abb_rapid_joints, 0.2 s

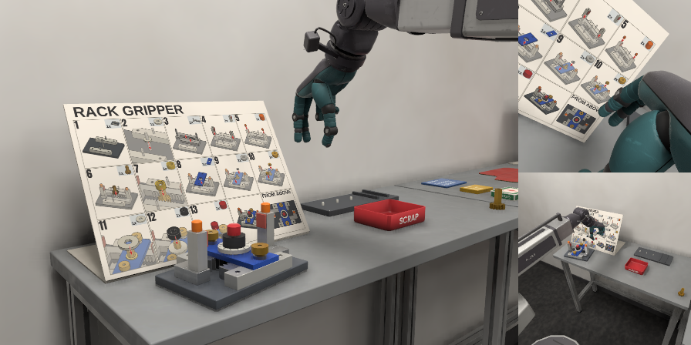R joints 15 95 73 -2 -58 3, 693 -159 206, 0 0 -100, 96 -30 0, 60, tips 15 10 122, 23 86 123, 6 84 123, -8 32 78, -19 32 71. Torso joints 713. Camera 166 489 280, 71 -69 -16, -70 -71 -1
MoveAbsJ [14.8,95.5,73.4,-1.7,-58.4,2.9], vmax, fine, tool0;
g_MoveTo 60.0;
Set_thumb [15.2,10.1,122.1];
Set_index [23.3,86.0,122.9];
Set_middle [5.8,84.2,123.0];
Set_ring [-8.5,31.6,78.3];
Set_little [-18.6,32.3,71.0];
Set_torso [713.2];

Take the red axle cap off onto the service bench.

MoveAbsJ [7.8,94.0,63.3,-12.2,-58.7,20.5], vmax, fine, tool0;
g_MoveTo 45.1;
Set_thumb [15.2,16.1,122.1];
Set_index [23.3,75.0,122.9];
Set_middle [6.8,73.2,123.0];
Set_ring [-8.7,30.8,77.7];
Set_little [-18.0,32.4,71.2];
